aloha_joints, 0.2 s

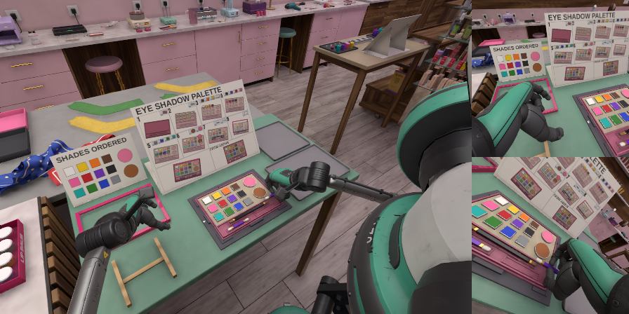R joints -28 23 -6 135 -13 -72 48, 333 -266 29, 8 -4 -100, 90 -43 9, 0, tips 18 36 106, 19 55 108, 7 45 65, -10 42 57, -21 41 53. L joints 65 40 -81 84 -90 34 -156, 539 31 107, -20 -53 -82, -94 35 0, 45, tips 15 -6 124, 15 -87 126, 6 -44 74, -10 -40 66, -22 -39 59. Torso joints 382. Base. Camera 171 262 658, 39 -65 -66, -85 -53 3
[1.135, 0.701, -1.411, 1.470, -1.568, 0.586, -2.724, 0.46, 0.015, -0.006, 0.124, 0.015, -0.087, 0.126, 0.006, -0.044, 0.074, -0.010, -0.040, 0.066, -0.022, -0.039, 0.059, -0.496, 0.395, -0.098, 2.359, -0.235, -1.260, 0.831, 0.00, 0.018, 0.036, 0.106, 0.019, 0.055, 0.108, 0.007, 0.045, 0.065, -0.010, 0.042, 0.057, -0.021, 0.041, 0.053, 0.382, 0.000, 0.000, 0.000]

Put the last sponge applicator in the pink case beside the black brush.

[1.133, 0.700, -1.411, 1.468, -1.567, 0.584, -2.726, 0.46, 0.015, -0.006, 0.124, 0.015, -0.088, 0.126, 0.006, -0.044, 0.074, -0.010, -0.040, 0.066, -0.021, -0.039, 0.059, -0.463, 0.372, -0.173, 2.351, -0.298, -1.296, 0.858, 0.00, 0.018, 0.039, 0.105, 0.019, 0.051, 0.106, 0.007, 0.045, 0.065, -0.010, 0.041, 0.057, -0.021, 0.041, 0.053, 0.383, 0.000, 0.000, 0.000]
